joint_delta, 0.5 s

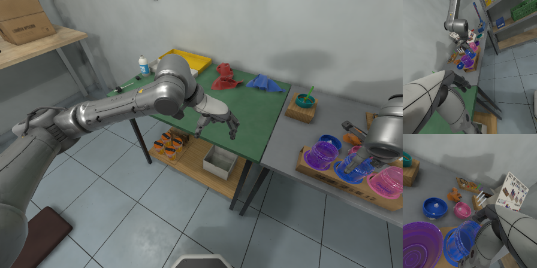R joints 96 97 -123 118 -126 70 -58, 441 -534 97, 0 0 -100, 34 -94 0, 79, tips 11 4 134, 26 99 136, 7 99 135, -11 46 60. L joints 61 36 -52 126 74 -73 9, 495 -46 191, 0 0 -100, -9 100 0, 96, tips 9 5 134, 26 -107 135, 7 -107 136, -11 -43 71. Torso joints 731. Base. Camera 134 -2 607, 66 0 -75, 0 -100 0

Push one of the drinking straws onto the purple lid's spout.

R512513506505509511483517t499491500i500509500m500508500r500497511 L500500500500500500500500t500500500m500500500r500500500 B500500500
